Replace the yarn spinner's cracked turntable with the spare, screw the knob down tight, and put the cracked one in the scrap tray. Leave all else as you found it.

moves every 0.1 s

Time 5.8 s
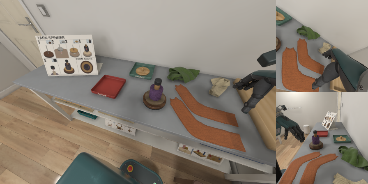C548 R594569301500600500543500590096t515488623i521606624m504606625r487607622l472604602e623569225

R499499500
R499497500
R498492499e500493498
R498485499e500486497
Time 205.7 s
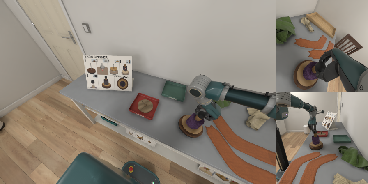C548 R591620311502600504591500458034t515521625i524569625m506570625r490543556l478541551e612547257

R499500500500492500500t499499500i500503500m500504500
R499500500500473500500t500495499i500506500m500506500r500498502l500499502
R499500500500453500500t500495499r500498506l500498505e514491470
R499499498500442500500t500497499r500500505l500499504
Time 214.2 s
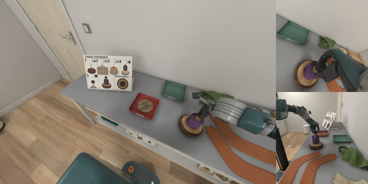C548 R591621312497600503573500569026t508526623i525566625m506568625r490543556l478542551e623552229

R499503500500507500500t521532488i496486495
hold
Rt523532488
hold
hold
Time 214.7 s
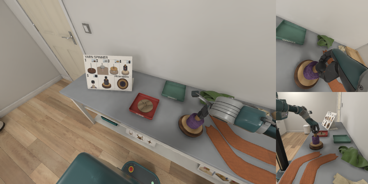C548 R591621312497600504575500566026t507526623i524566625m506568625r490543556l478542551e623553230

R499501499t513520495i498491498m499491497
R499499499t503503500i500498500m500498500
R499498499500501499500t500499500i500501500m500501500
R498497499t501499500i500501500m500501500
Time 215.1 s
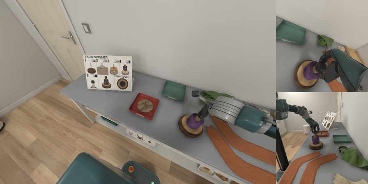C548 R591621311497600504576500565029t506524623i524568625m506569625r490543556l478542551e622552229

R498497499500500499500t501499500i500502500m500502500
Rt501498500i500502500m500503500
R498499499500499500500t504492500i499508500m500507500r500499502l500499502
R498498499t507486501i499514500m500512500r500497504l500499503
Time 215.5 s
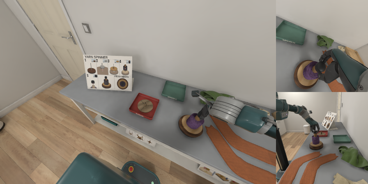C548 R590620311497600504575499566036t507521623i524571625m506572625r490543557l478541551e622552229

R499491499t507484501i500518500m500516500r500498507l501498506
R499482500t505484501i500518500m500517500l500500504e499489497
R497471500t502488500i500513500m500513500l500500502
R492464499t501493500i500506500r500500502l500500502
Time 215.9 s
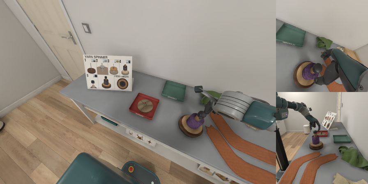C548 R590612311497600504575500566078t514501624i524594625m506593626r490541563l478540556e622548228

R483463498499500499500r500500502
R472466498498501499500
R463472497498501499500r500500502l501500501
R458478497498501499500l501500501e488479529
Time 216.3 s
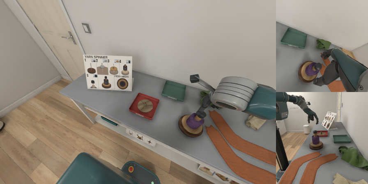C548 R581600311498600502576500565080t514499624i524594625m506594626r490541565l478540558e620542234

R458482496
R461483497499501499500
R470486497499501499500l500499501
R478490498
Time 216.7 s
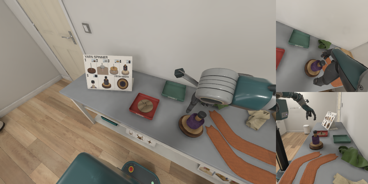C548 R565593309500600501577500564080t515499624i524594625m506594626r490540566l479539559e614534245

R488495499499500500500
R495498499
hold
hold
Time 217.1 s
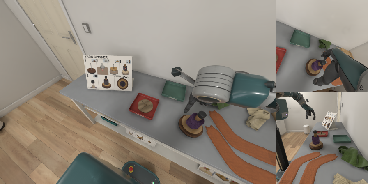C548 R563592309500600500577500564080t515499624i524594625m506594626r490540566l478539560e613533248

hold
hold
hold
hold
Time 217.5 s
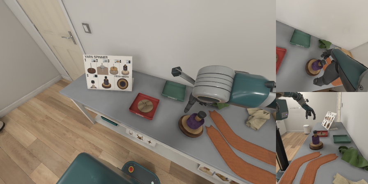C548 R563592309500600500577500564080t515499624i524594625m506594626r490540566l478539560e613533248

hold
hold
hold
hold
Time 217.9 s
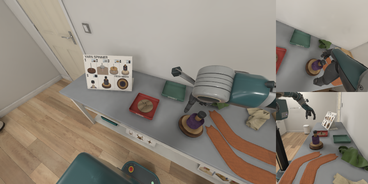C548 R563592309500600500577500564080t515499624i524594625m506594626r490540566l478539560e613533248

done
